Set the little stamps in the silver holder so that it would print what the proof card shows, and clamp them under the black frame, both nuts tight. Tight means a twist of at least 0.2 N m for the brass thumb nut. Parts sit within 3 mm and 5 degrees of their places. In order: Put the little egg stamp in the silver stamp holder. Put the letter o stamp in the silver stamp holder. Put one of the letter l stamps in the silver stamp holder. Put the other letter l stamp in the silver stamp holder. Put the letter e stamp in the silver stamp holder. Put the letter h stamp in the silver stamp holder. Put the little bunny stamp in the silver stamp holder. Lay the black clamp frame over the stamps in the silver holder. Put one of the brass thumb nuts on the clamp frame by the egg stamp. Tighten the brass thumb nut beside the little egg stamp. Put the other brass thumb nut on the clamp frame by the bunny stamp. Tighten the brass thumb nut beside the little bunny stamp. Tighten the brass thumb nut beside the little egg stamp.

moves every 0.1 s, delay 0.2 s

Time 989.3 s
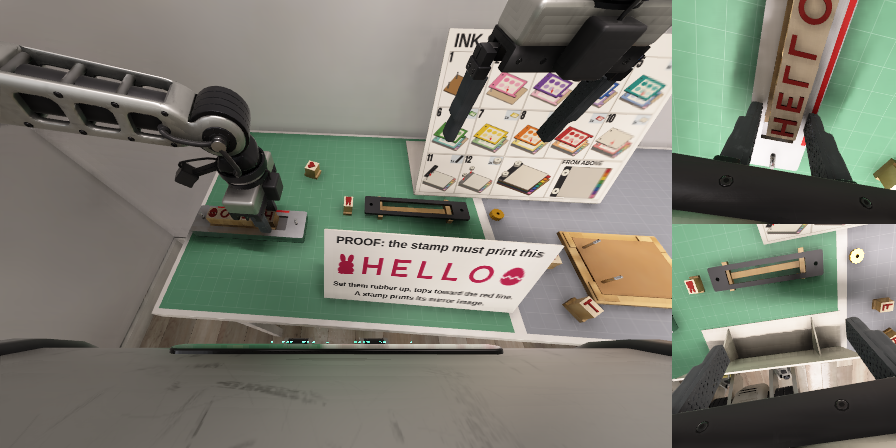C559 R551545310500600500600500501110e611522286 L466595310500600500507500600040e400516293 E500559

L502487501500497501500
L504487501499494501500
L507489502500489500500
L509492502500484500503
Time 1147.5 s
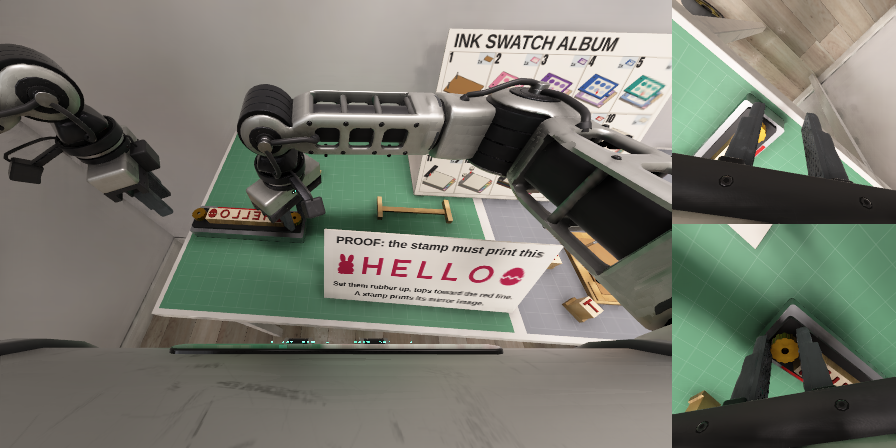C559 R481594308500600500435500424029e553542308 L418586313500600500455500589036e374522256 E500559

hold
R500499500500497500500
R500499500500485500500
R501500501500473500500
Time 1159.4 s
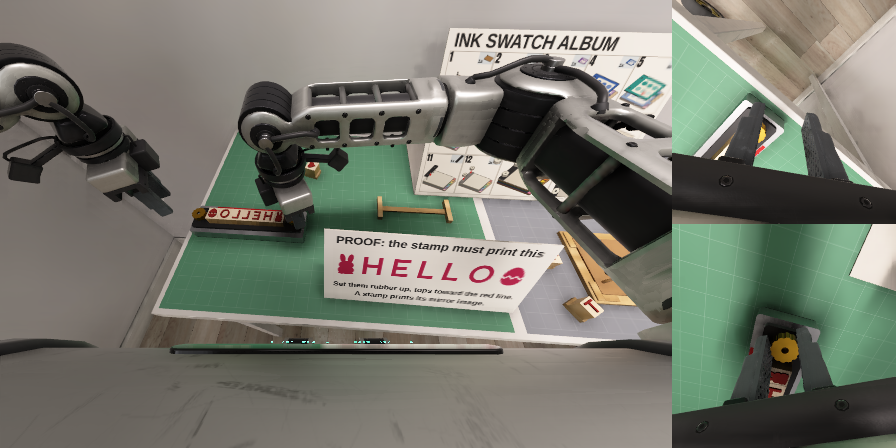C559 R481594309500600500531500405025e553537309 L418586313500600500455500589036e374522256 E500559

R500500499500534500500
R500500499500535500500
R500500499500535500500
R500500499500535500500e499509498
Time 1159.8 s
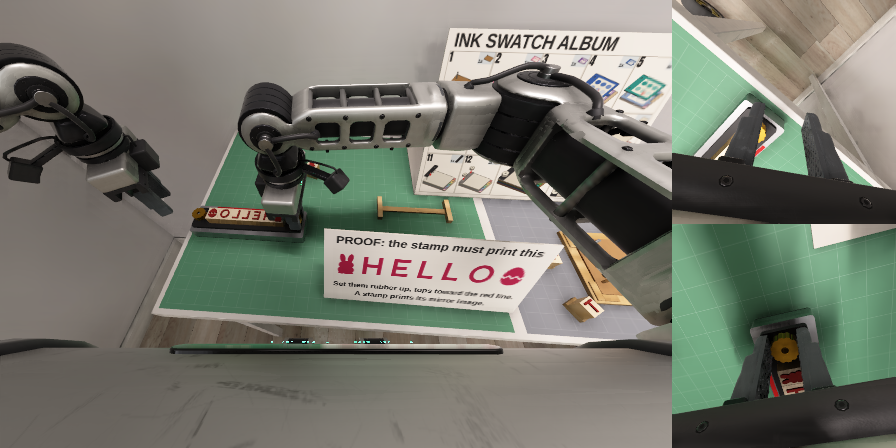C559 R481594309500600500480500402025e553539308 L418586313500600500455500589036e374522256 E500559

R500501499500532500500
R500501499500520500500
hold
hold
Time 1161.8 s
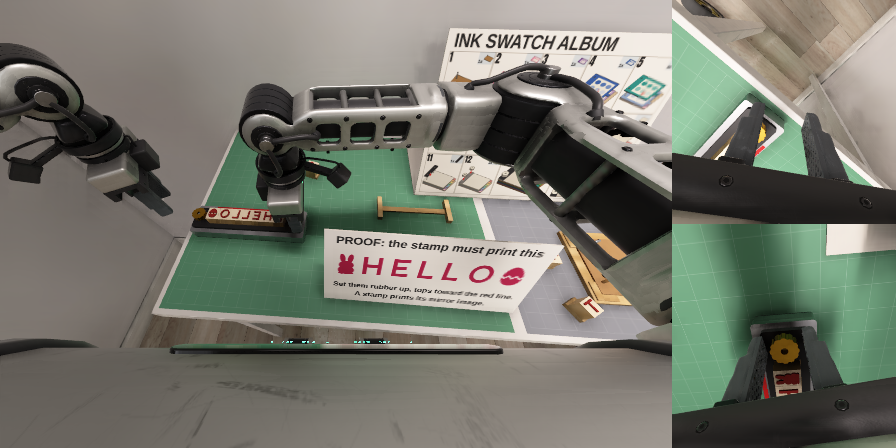C559 R481594309500600501521501402035e553537309 L418586313500600500455500589036e374522256 E500559

R499500501500480500500
R500500501500493500500
hold
hold
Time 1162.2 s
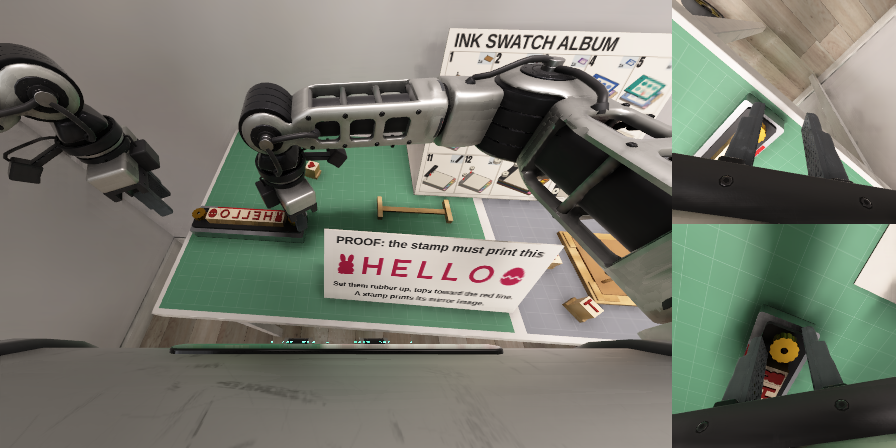C559 R481594309500600500555500417035e553536309 L418586313500600500455500589036e374522256 E500559

R500500500500500500496
hold
R500500500500500500496
hold
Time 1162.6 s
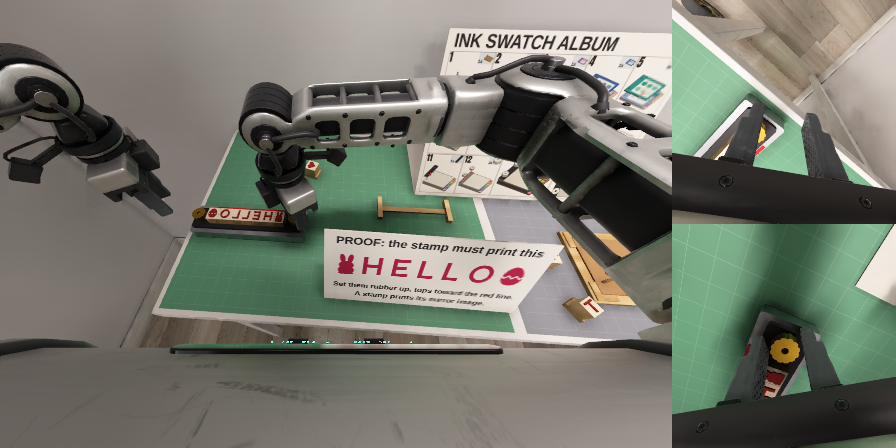C559 R481594309500600500555500417031e553536309 L418586313500600500455500589036e374522256 E500559

R500500500500500500496
hold
R500500499500500500496
hold
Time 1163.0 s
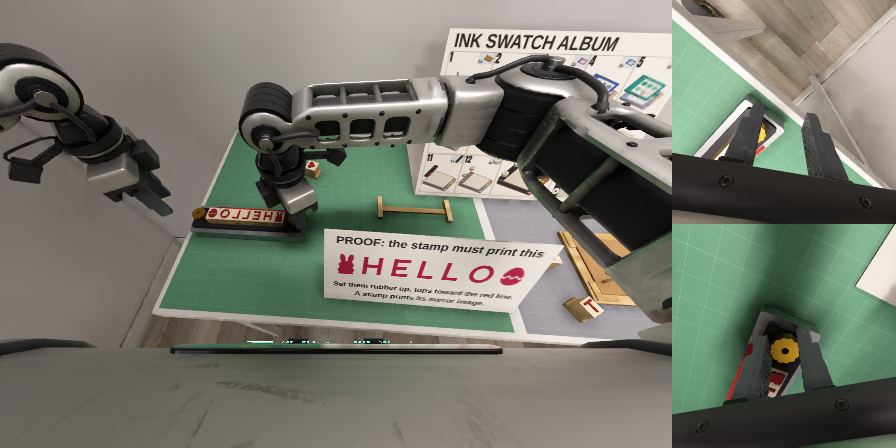C559 R481594309500600501555501417025e553536309 L418586313500600500455500589036e374522256 E500559

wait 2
R500500499499514500500
R500500499499529500500
R500500498500534500500
R500500498500534500500
R501500498500535500500
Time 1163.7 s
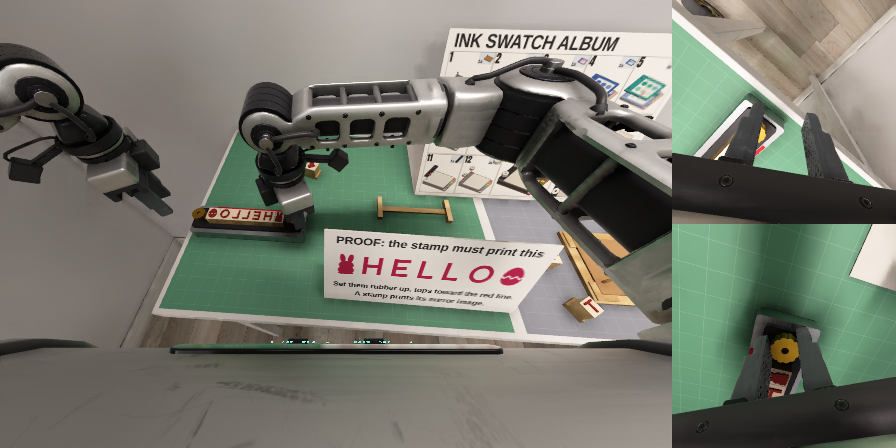C559 R481594309500600500531500405025e553537309 L418586313500600500455500589036e374522256 E500559

R501500498500535500500
R501500498500535500500
R501500498500535499500
R500500498499534499506
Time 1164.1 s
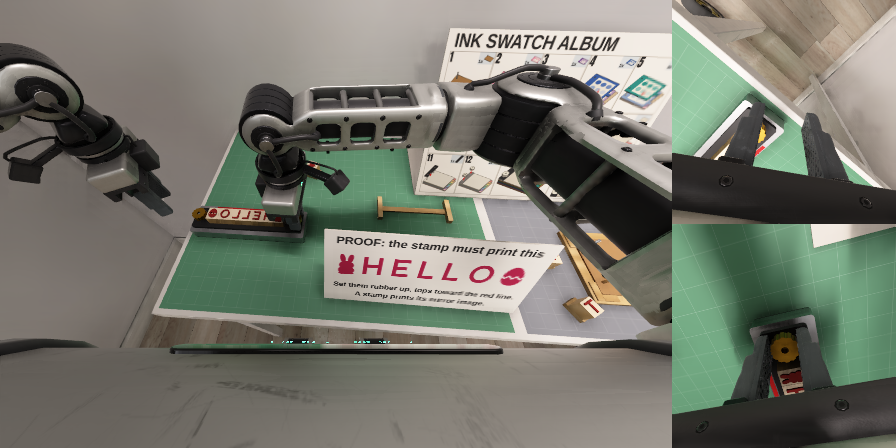C559 R481594309500600500480500402024e553539308 L418586313500600500455500589036e374522256 E500559

R500501498499532500500
R500501498500521500500
hold
hold
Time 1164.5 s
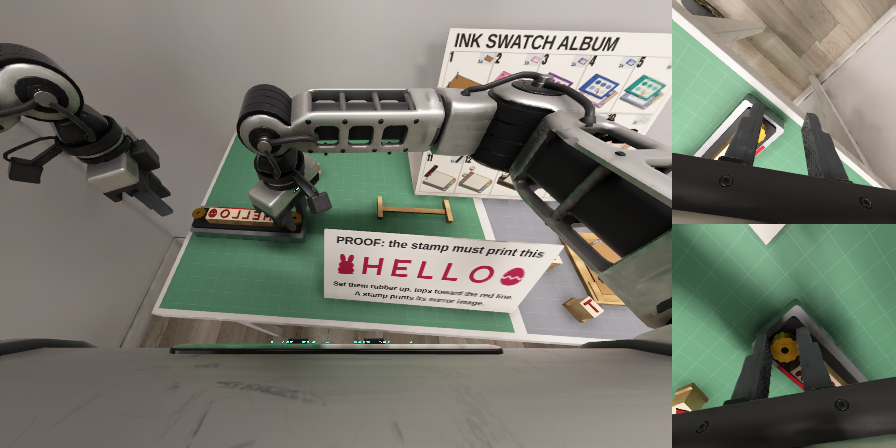C559 R481594308500600500437500422024e553540308 L418586313500600500455500589036e374522256 E500559

hold
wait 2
R501500499500499500515
R501500499500499500510
hold
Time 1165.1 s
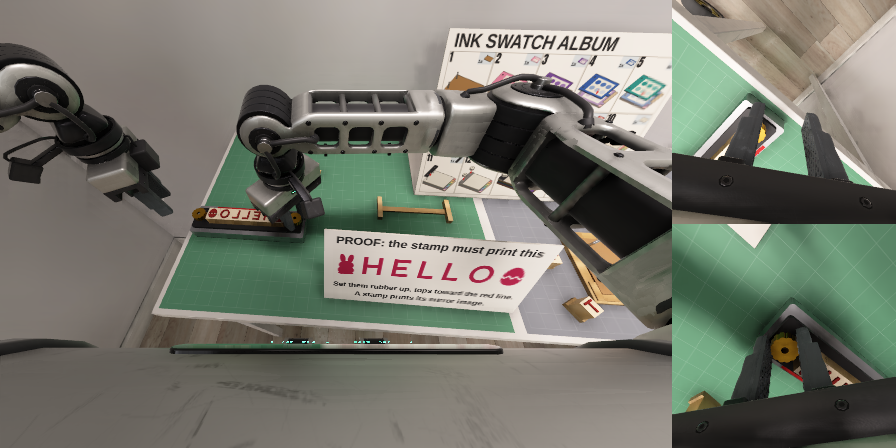C559 R481594308500600500435500424027e553541308 L418586313500600500455500589036e374522256 E500559

hold
R500501500500492500500
R500501501500479500500
R501500502500469500500
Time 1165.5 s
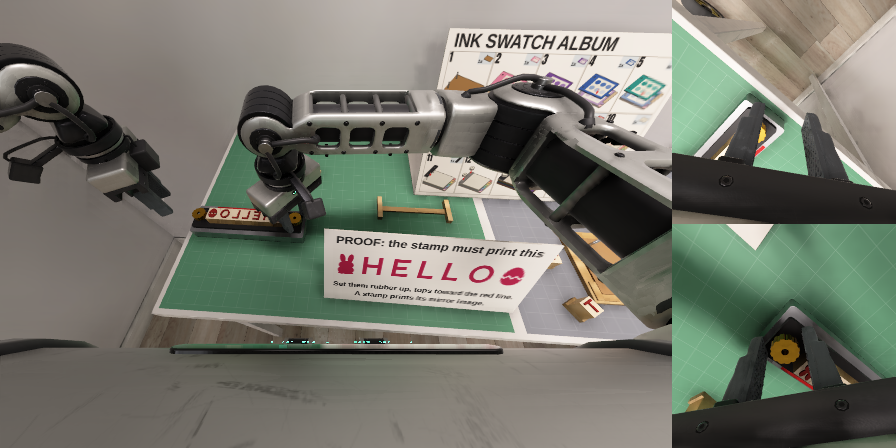C559 R481594308500600501436500423034e553540308 L418586313500600500455500589036e374522256 E500559

R501499502500466500500
R500500502500465500500
R500500502500465500500
R500500501500466499500e499500500
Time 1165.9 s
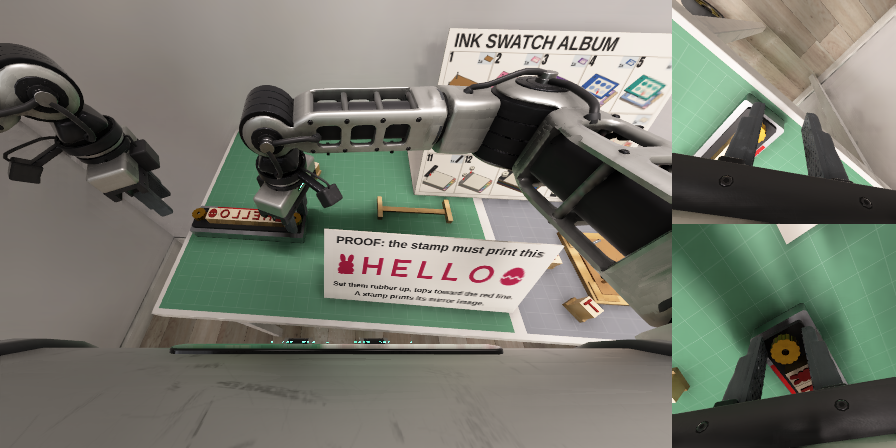C559 R481594309500600500476500403034e553538309 L418586313500600500455500589036e374522256 E500559

R500500501500466499500
R500500501499465500500
R500500501500465500500
R500500501500473500500
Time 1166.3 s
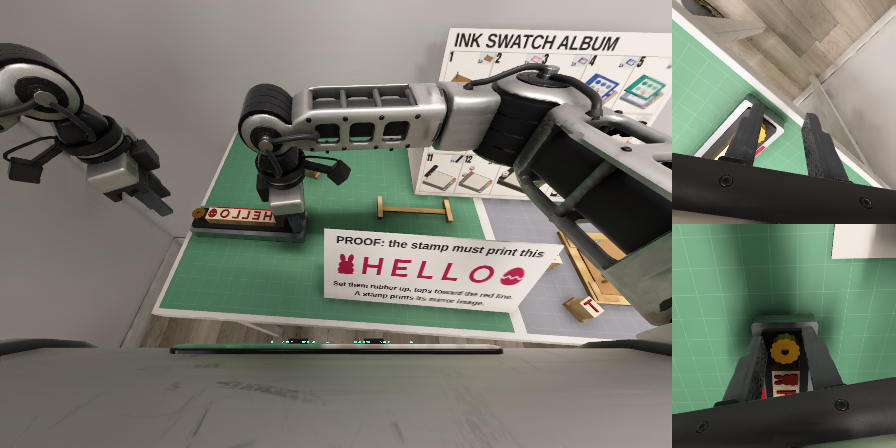C559 R481594309500600500527500404034e553537309 L418586313500600500455500589036e374522256 E500559

R500499501500487500500
hold
R500500500
R500500500500500500496
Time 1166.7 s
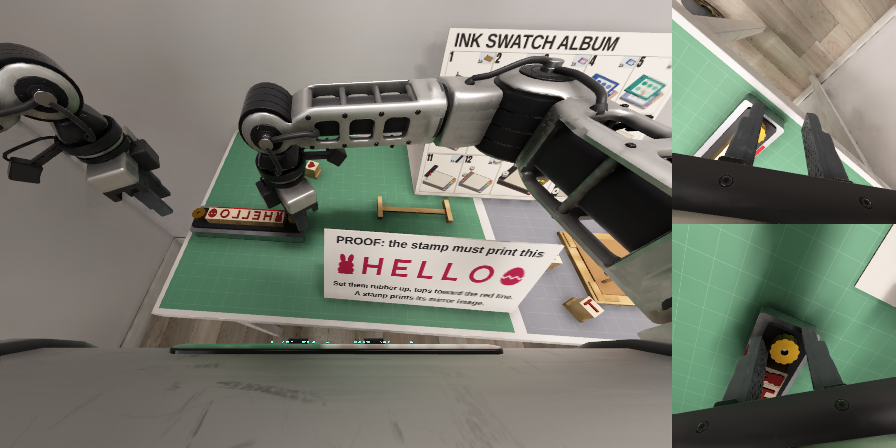C559 R481594309500600500556500417034e553536309 L418586313500600500455500589036e374522256 E500559

hold
R500500500500500500496
hold
R500500500500500500496
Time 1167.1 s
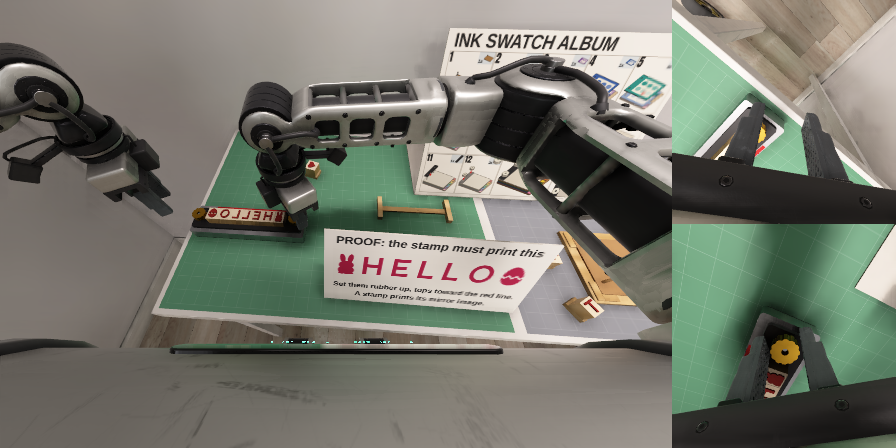C559 R481594309500600500556500417026e553536309 L418586313500600500455500589036e374522256 E500559

hold
hold
hold
R500500499500515500496
R500500498500529500500
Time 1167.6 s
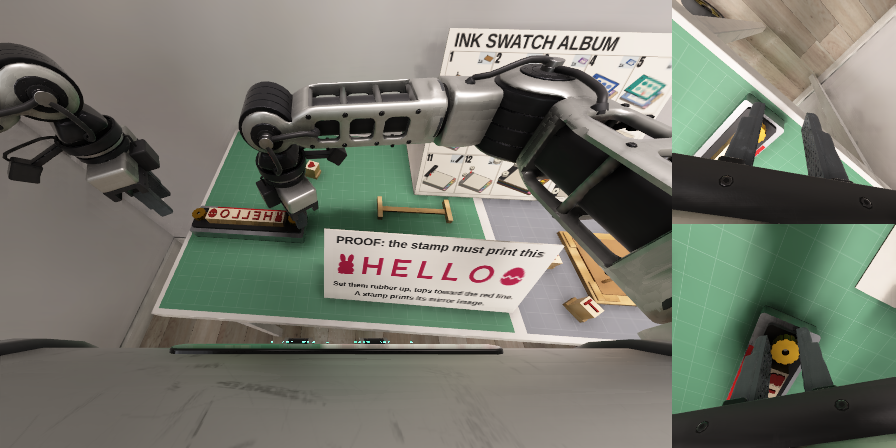C559 R481594310500600500556500417025e553536309 L418586313500600500455500589036e374522256 E500559

R500500498500534500500
R500500498500535500500
R500500498500535500500
R499500499500535500500
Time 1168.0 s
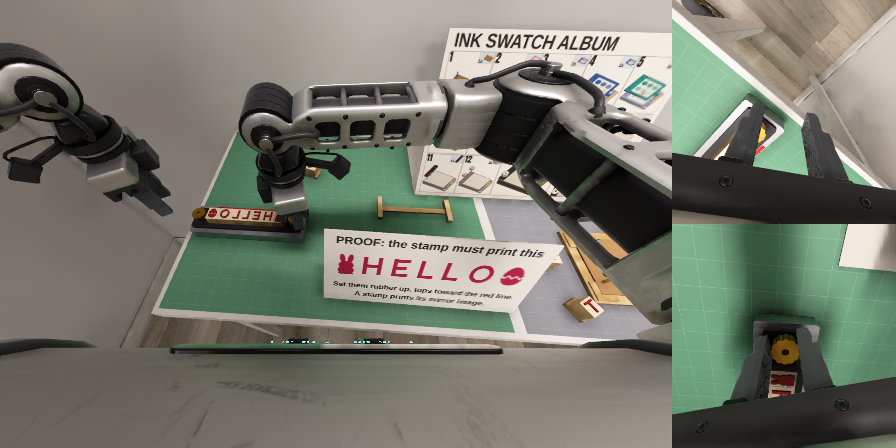C559 R481594309500600500512500401025e553538309 L418586313500600500455500589036e374522256 E500559

R499500499500534500500
R499500499500534501500
R499500499500535501500
R499500499500533500500
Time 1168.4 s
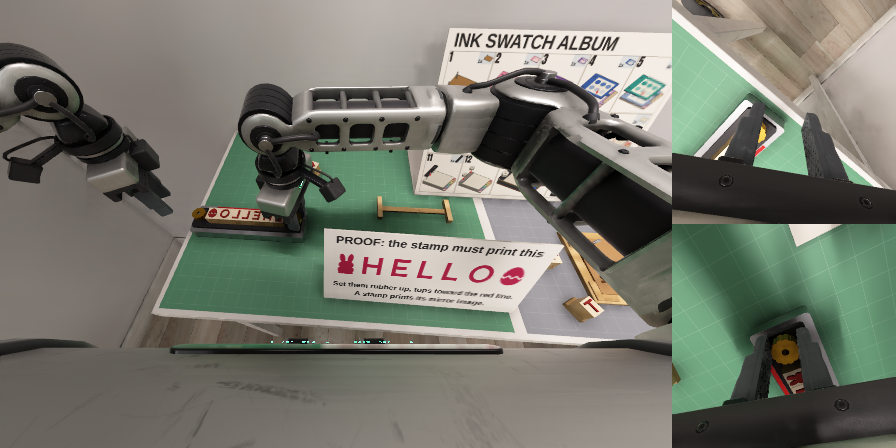C559 R481594308500600500462500407025e553540308 L418586313500600500455500589036e374522256 E500559

R499500500500521500500
hold
hold
hold
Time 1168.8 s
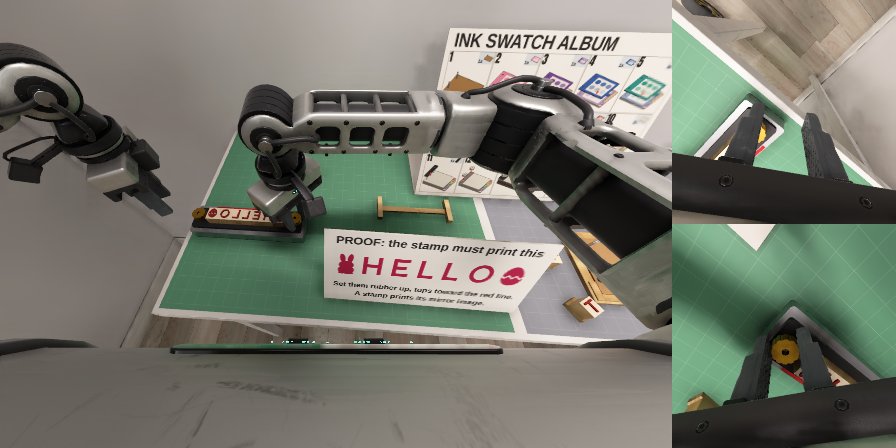C559 R481594308500600500435500424025e553541308 L418586313500600500455500589036e374522256 E500559

R500500501501500500514
R500500501500500500509
hold
hold
R500500500500492500500
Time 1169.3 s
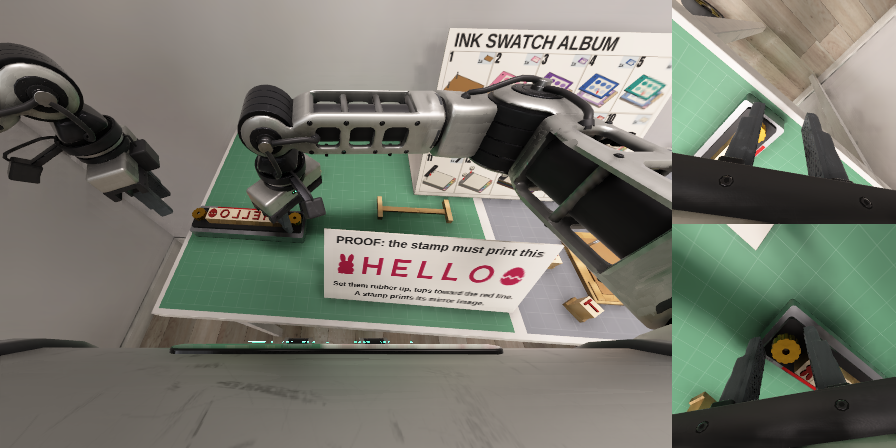C559 R481594308500600500435500424034e553541308 L418586313500600500455500589036e374522256 E500559

R500500500500478500500
R500500500500469500500
R500500501500466500500
R500500501500465500500
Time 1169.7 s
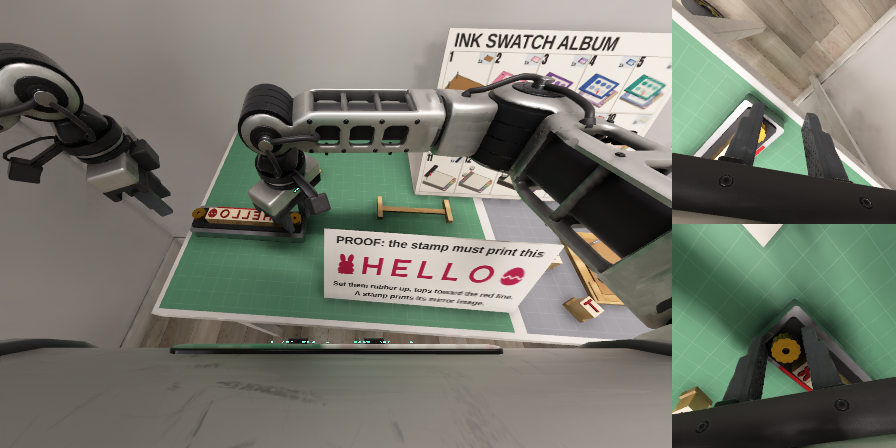C559 R481594308500600500452500412034e553540308 L418586313500600500455500589036e374522256 E500559

R501500502500465500500
R501500502500465500500
R500500502500466500500
R499500501500466500500
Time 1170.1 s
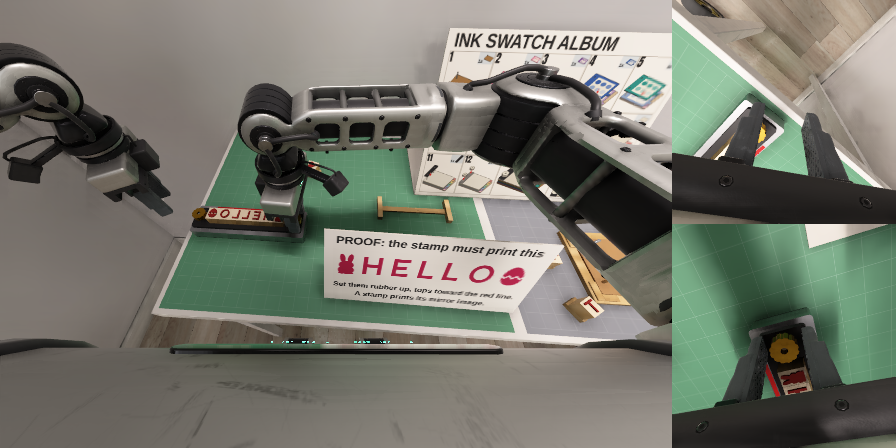C559 R481594309500600500502500400034e553538309 L418586313500600500455500589036e374522256 E500559

R499500501500465500500
R500500501500473500500
R500500500500487500500
hold
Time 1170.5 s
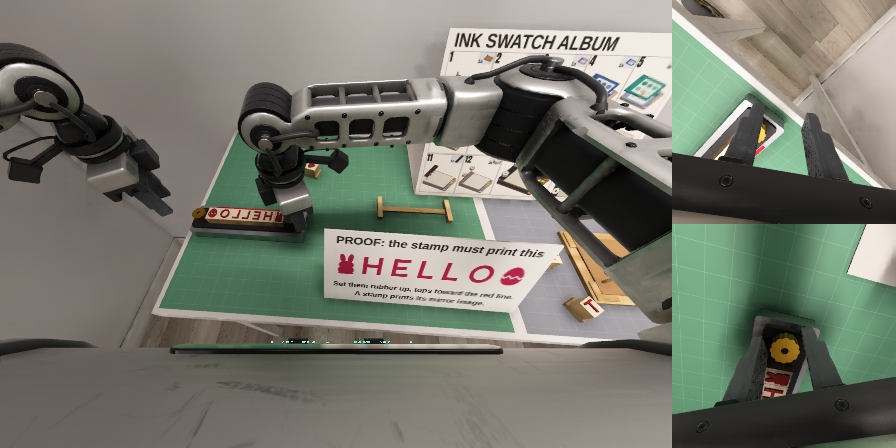C559 R481594309500600500550500413034e553536309 L418586313500600500455500589036e374522256 E500559

hold
R500500500500500500496
hold
hold
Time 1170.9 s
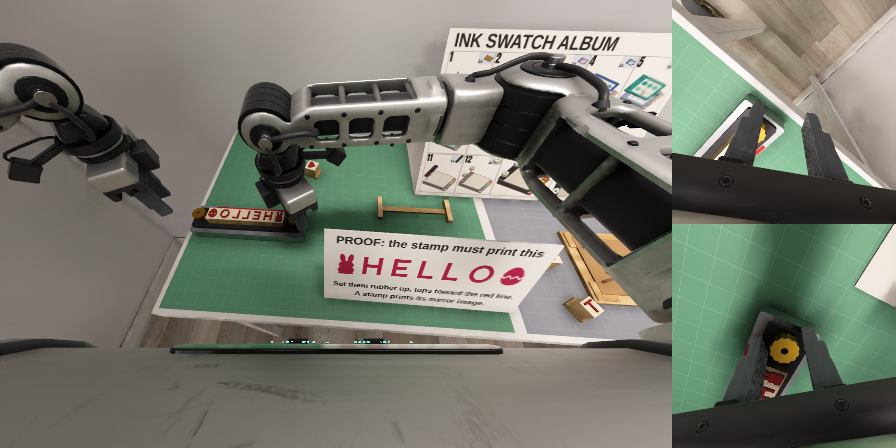C559 R481594309500600500555500417034e553536309 L418586313500600500455500589036e374522256 E500559

R500500500500500500496
hold
R500501500500500500496
hold
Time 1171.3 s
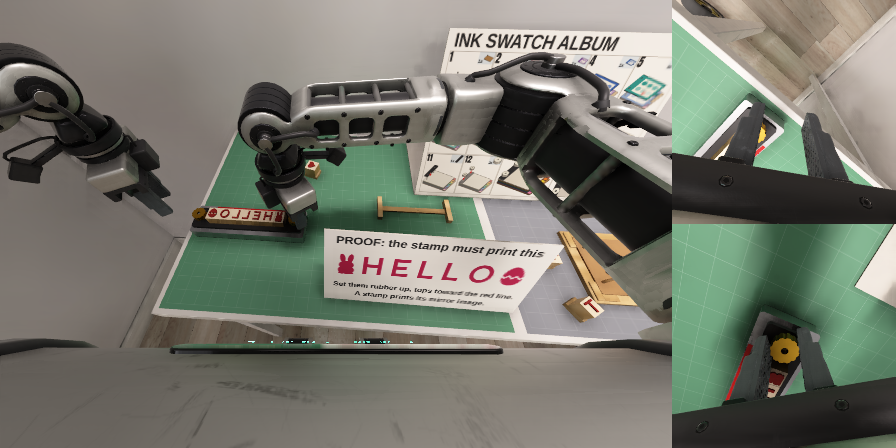C559 R481594309500600500556500417026e553536309 L418586313500600500455500589036e374522256 E500559

R500501500500500500496
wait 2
R501501499500515500500
R501501499500529500500
R501500499500535500500
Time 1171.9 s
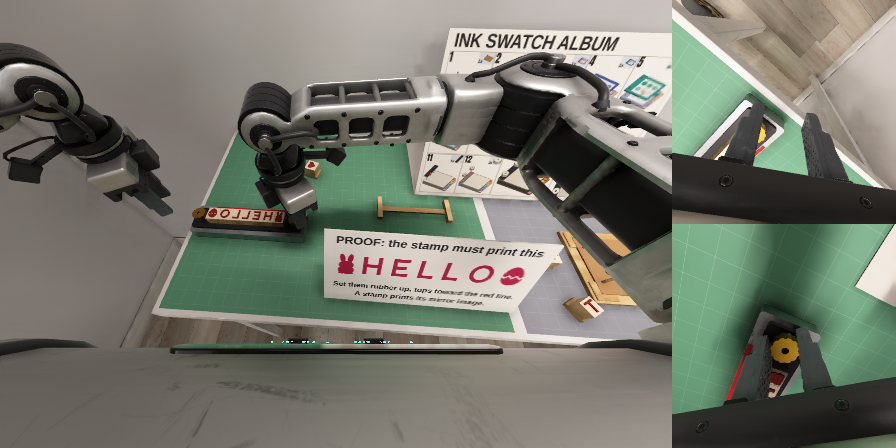C559 R481594309500600500549500413024e553536309 L418586313500600500455500589036e374522256 E500559

R501500499500535500500
R500500498500535500500
R500500499500533500500
R500500499500525500500
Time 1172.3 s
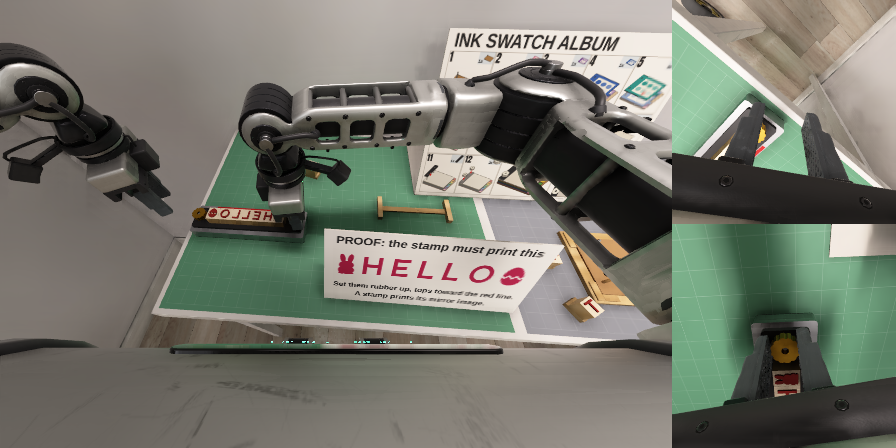C559 R481594309500600500499500400024e553537309 L418586313500600500455500589036e374522256 E500559

R500500499500517500500e500506499
R500500500500512500500
R500500500500511500500
R500500500500512500500
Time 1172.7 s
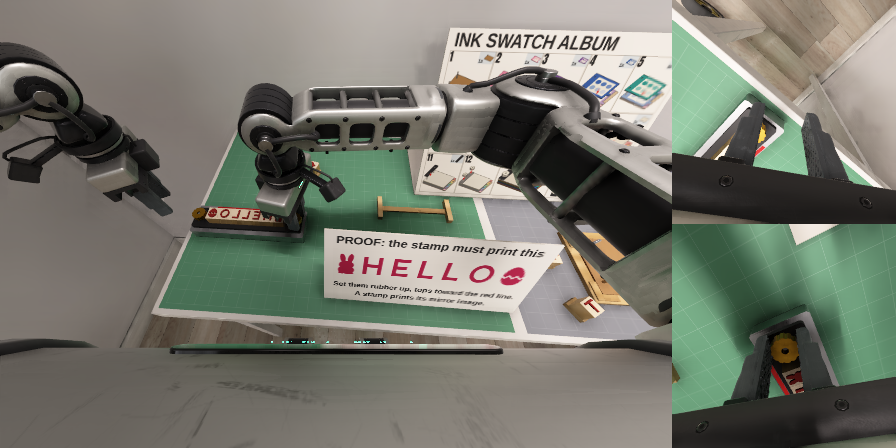C559 R481594308500600500470500404024e553539308 L418586313500600500455500589036e374522256 E500559

R500500500500512500500
R500500500500511500500
R500500500500511500500
R500500500500512500500
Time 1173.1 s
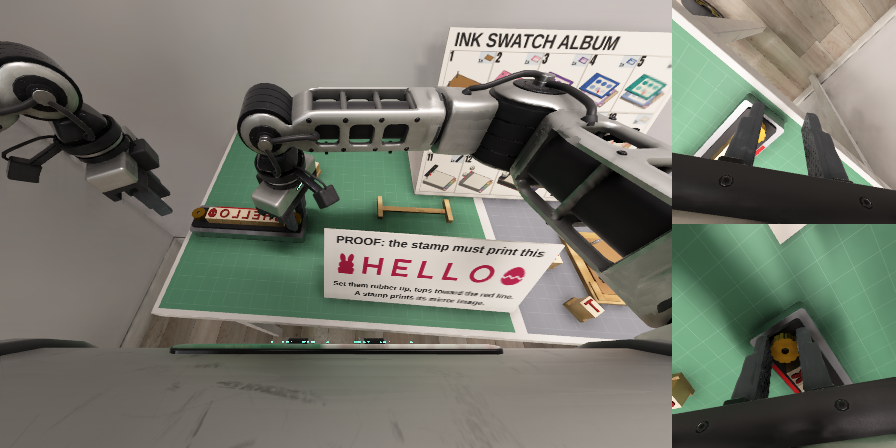C559 R481594308500600500455500411024e553540308 L418586313500600500455500589036e374522256 E500559

R500500500500512500500
R500500500500512500500
R500500500500511500500
hold
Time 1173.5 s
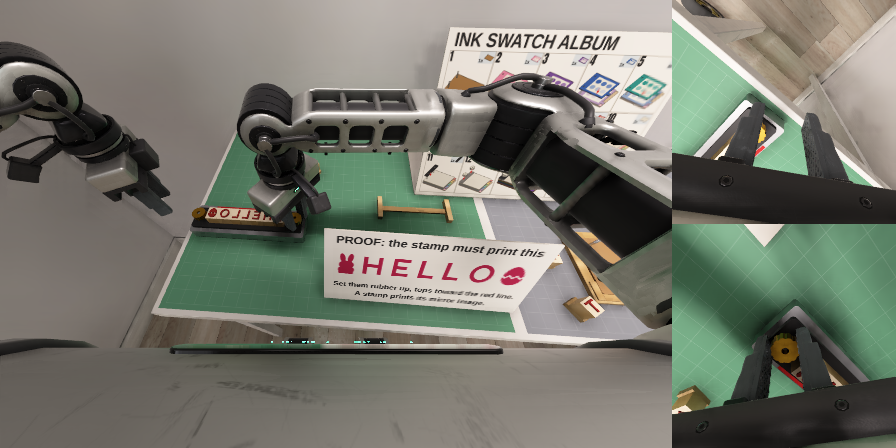C559 R481594308500600500440500420024e553541308 L418586313500600500455500589036e374522256 E500559

R500500500500502500500
hold
hold
R500500500500500500515
R500500500500500500510
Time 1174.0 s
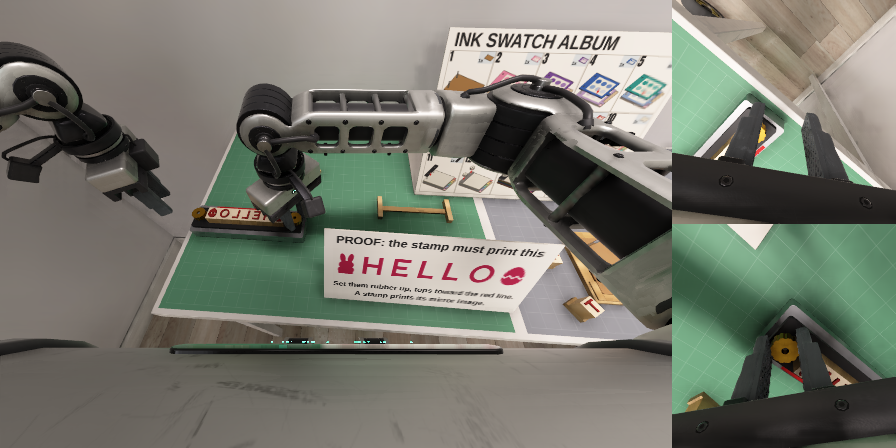C559 R481594308500600500435500424024e553541308 L418586313500600500455500589036e374522256 E500559

hold
hold
R500500500500492500500
R500500501500479500500
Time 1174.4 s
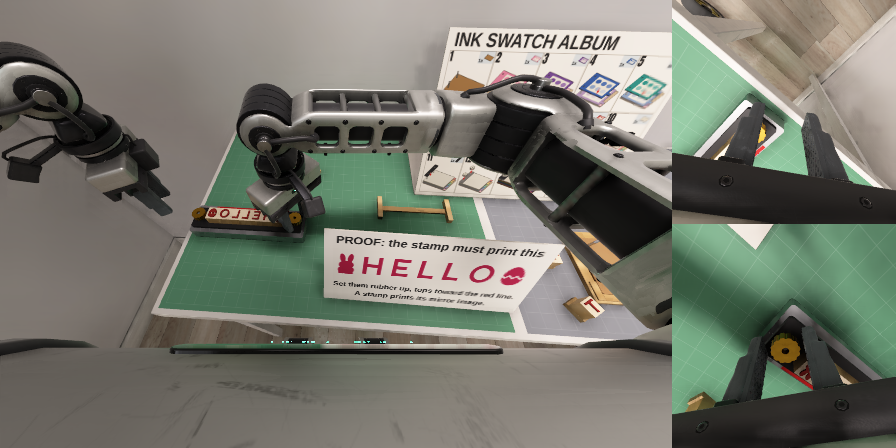C559 R481594308500600500435500424034e553541308 L418586313500600500455500589036e374522256 E500559

R501500501500469500500
R501500501500466500500
R500499501500465500500
R500499501500465500500
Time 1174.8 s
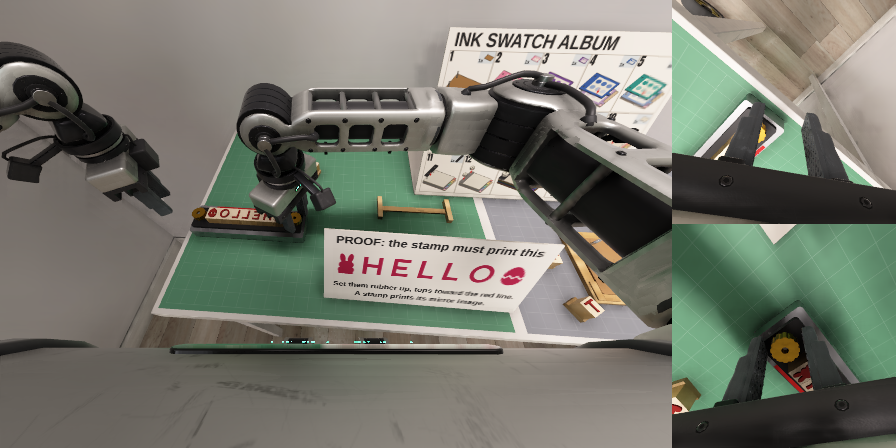C559 R481594308500600500464500407034e553539308 L418586313500600500455500589036e374522256 E500559

R500500501500466500500
R501501501500466500500
R500500502500465500500
R500500502500465500500
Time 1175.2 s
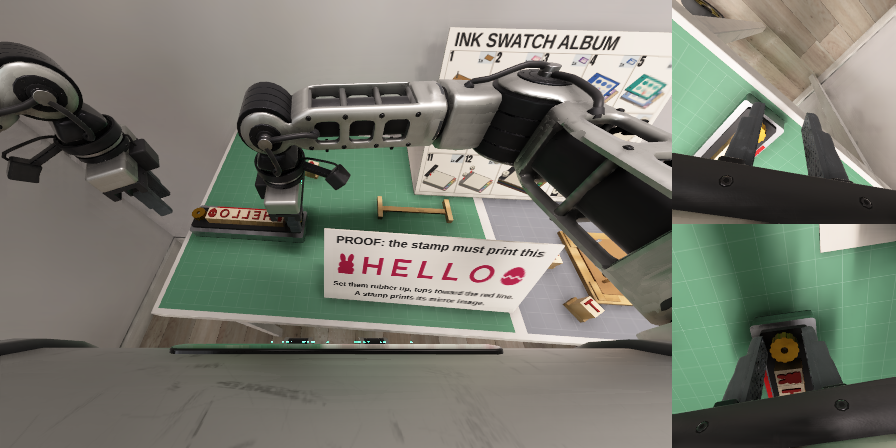C559 R481594309500600500514500401034e553537309 L418586313500600500455500589036e374522256 E500559

R499500501500473500500
R500500500500487500500
hold
R500500500
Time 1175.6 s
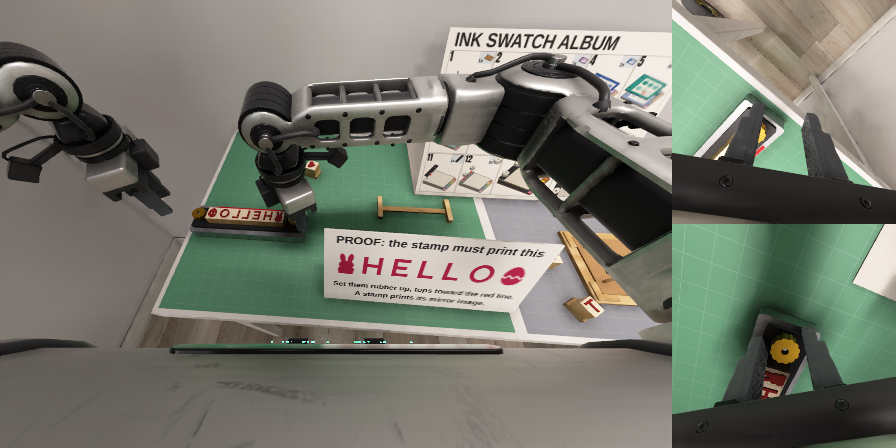C559 R481594309500600500555500416034e553536309 L418586313500600500455500589036e374522256 E500559

R500500500500500500496
hold
R500500500500500500496
R500500500500501500496
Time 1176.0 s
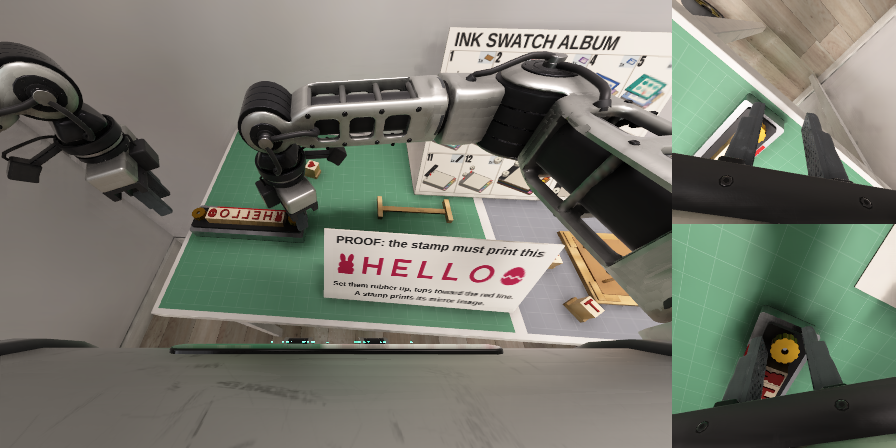C559 R481593309500600500556500417030e553536309 L418586313500600500455500589036e374522256 E500559

R500500500500501500496
R500500500500500500496
hold
R500500499499500500496
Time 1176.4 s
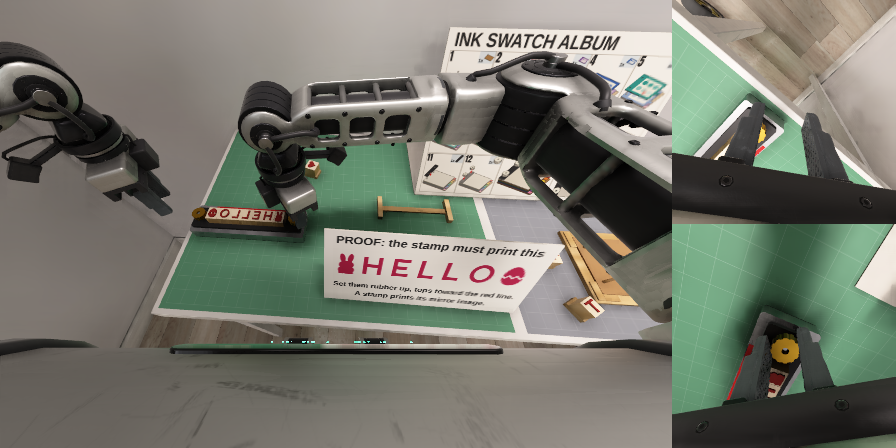C559 R481593309500600501555500417025e553536309 L418586313500600500455500589036e374522256 E500559

hold
hold
R500500499500514500500
R500500498500528500500
R500501498500534500500
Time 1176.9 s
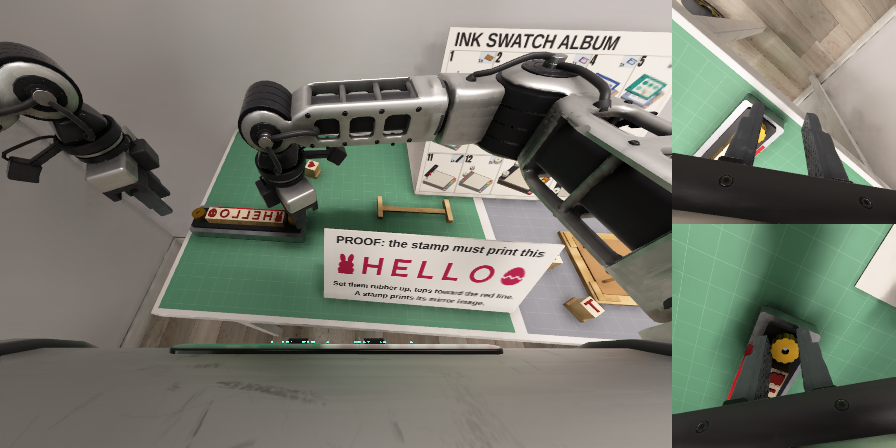C559 R481593309500600500549500413025e553536309 L418586313500600500455500589036e374522256 E500559

R500501498500535500500
R500501499500535500500
R500501499500535500500
R499501499500535500500
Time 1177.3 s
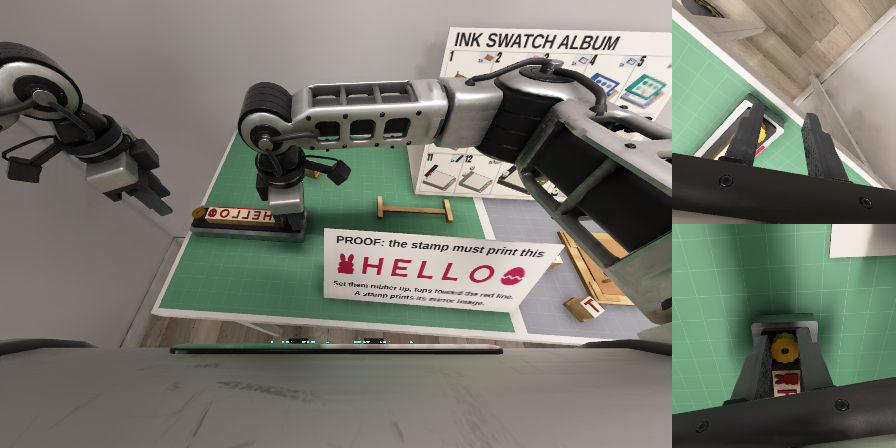C559 R481594309500600500500500400025e553537309 L418586313500600500455500589036e374522256 E500559

R499500499500535500500
R499500499500535500500
R499500499500532500500e500508498
R499500500500520500500
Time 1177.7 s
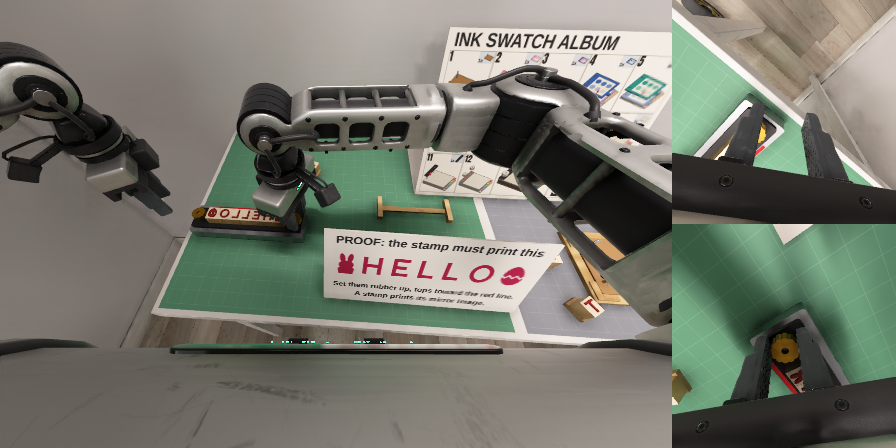C559 R481594308501600500450500413025e553539308 L418586313500600500455500589036e374522256 E500559

hold
hold
hold
R500500501500500501515
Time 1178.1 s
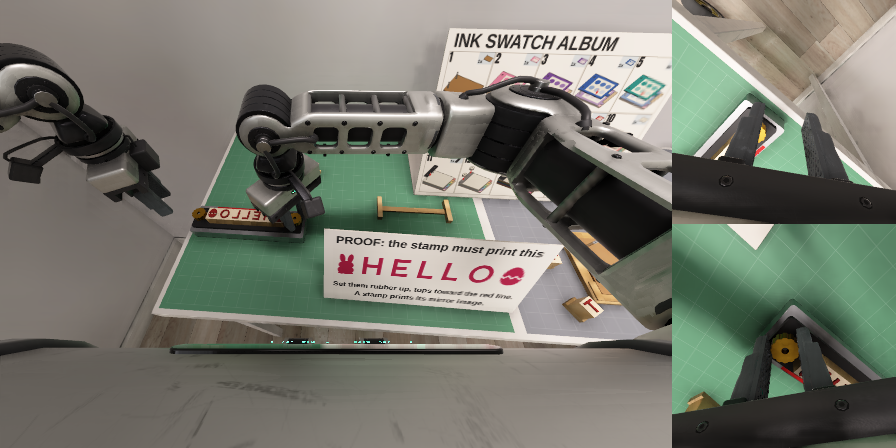C559 R481594308501600500435500424025e553541308 L418586313500600500455500589036e374522256 E500559

R500500501500500501509
R500500500500500500500
R500500499500500500496
R500500500
hold
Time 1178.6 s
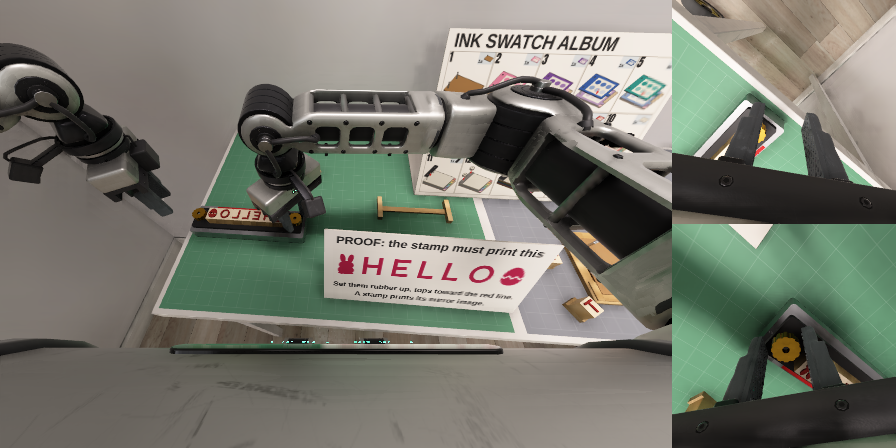C559 R481594308500600500435500424034e553541308 L418586313500600500455500589036e374522256 E500559

R500500500500492500500
R500500500500479500500
R500500501500469500500
R501501501500466500500
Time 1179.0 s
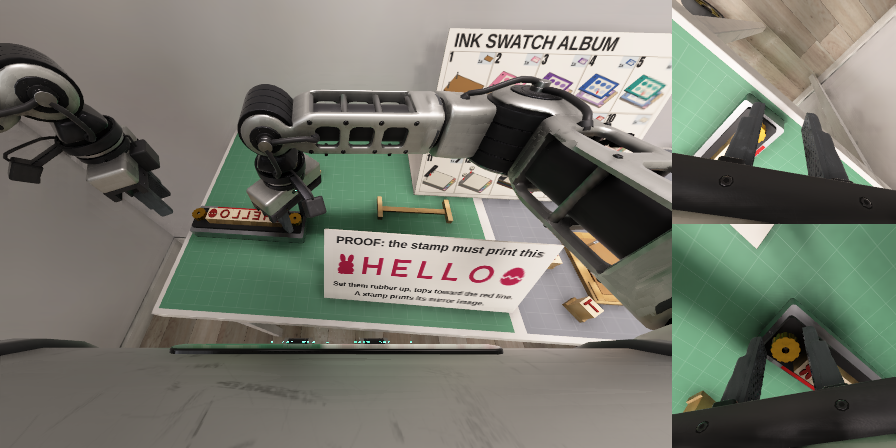C559 R481594308500600500442500418036e553540308 L418586313500600500455500589036e374522256 E500559

R501501501500465500500
R500500501500465500500
R500499502500465500500
R500499501500466500500
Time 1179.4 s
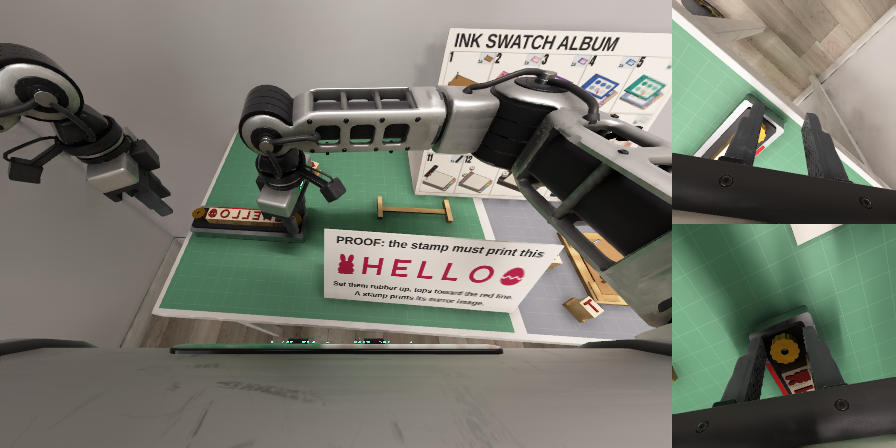C559 R481594309500600500489500401036e553538308 L418586313500600500455500589036e374522256 E500559

R500500501500466500500
R500501501500465500500
R500500502500473500500
R500500501500487500500
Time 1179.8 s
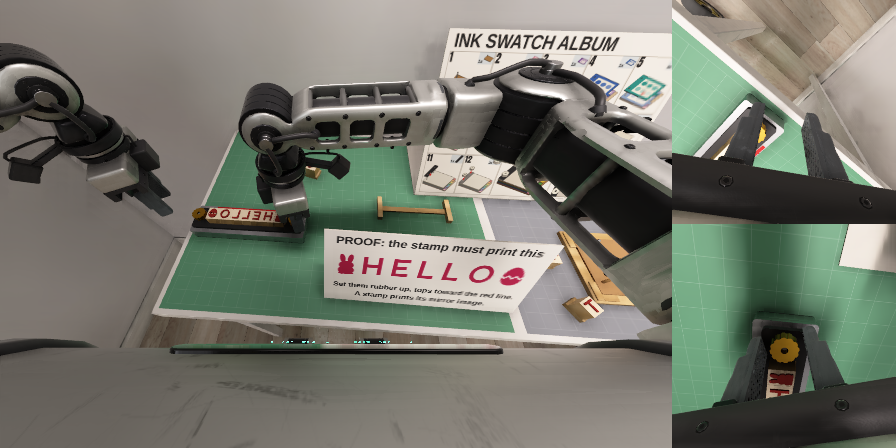C559 R481594309500600500539500408036e553537309 L418586313500600500455500589036e374522256 E500559

hold
hold
R500500499500500500496
hold
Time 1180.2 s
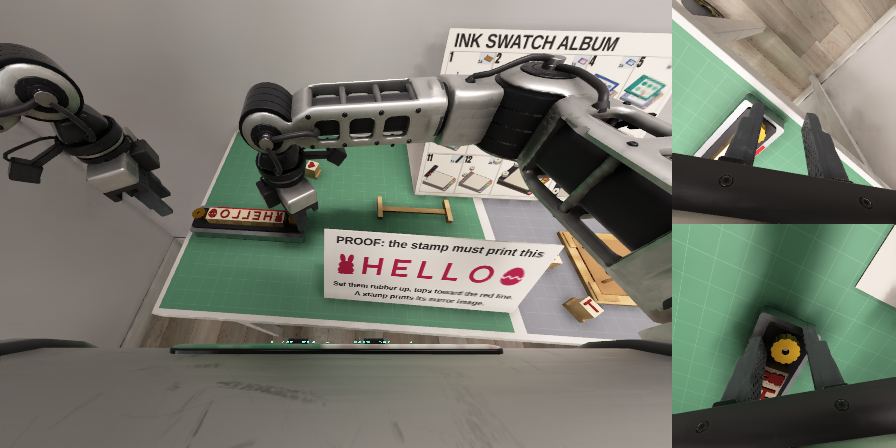C559 R481594309500600500555500417036e553536309 L418586313500600500455500589036e374522256 E500559

R500500500500500500496
hold
R500500500500500500496
R500500500
